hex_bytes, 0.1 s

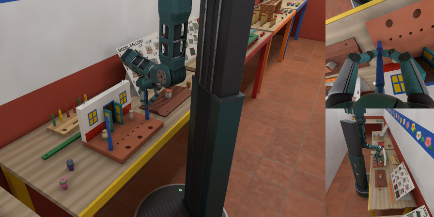R -74 651 1102, -1 100 0, -98 -1 -18, 13, tips 0 -14 153, 13 7 152, -13 7 152. Base. Camera 774, 0 53 85, 100 0 0

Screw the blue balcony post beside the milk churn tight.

800800800800800800E00800800800800800800800800800800800800
